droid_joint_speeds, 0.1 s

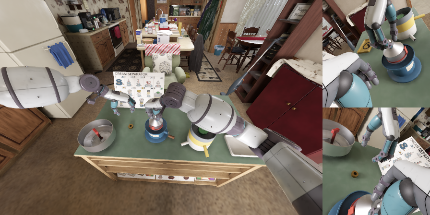R joints 71 33 -59 121 46 -77 21, 608 42 962, 6 -3 -100, 65 76 2, 19, tips 22 37 153, 30 73 154, 6 80 154. L joints 120 62 -115 108 110 -39 -35, 654 228 963, 0 0 -100, -38 92 0, 60, tips 21 -18 153, 30 -98 154, 6 -98 155. Torso joints 491. Base. Head 0 45. Camera 191 0 1459, 71 0 -71, 0 -100 0

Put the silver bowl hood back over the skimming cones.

[-0.01, 0.00, 0.00, -0.01, -0.01, 0.01, 0.00, 0.97, 0.003, -0.148, 0.046, 0.005, 0.054, 0.019, 0.001, 0.091, 0.040, 0.00, 0.00, 0.00, 0.00, 0.00, 0.00, 0.00, 0.50, 0.000, 0.000, 0.000, 0.000, 0.000, 0.000, 0.000, 0.000, 0.000, 0.001, 0.000, 0.000, 0.00, 0.00, 0.00]
